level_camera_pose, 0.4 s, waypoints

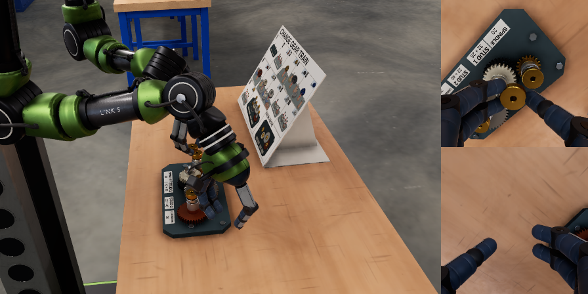R 0 536 614, 0 100 0, -79 0 61, 38, tips 0 -28 145, 12 27 146, -12 27 146. L -82 580 926, -1 100 -1, 68 2 73, 19, tips 0 19 145, 12 -18 146, -12 -17 146. Base. Camera 698, -1 53 85, 100 2 0
R500634404500600500421500561038t500500500i500500500m500500500 L480645482499600499568502573019t500500500i500500500m500500500 B500500500

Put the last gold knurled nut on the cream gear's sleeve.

Ri500499500 L478649475498600499570502571004t500488496i500511496m500509497
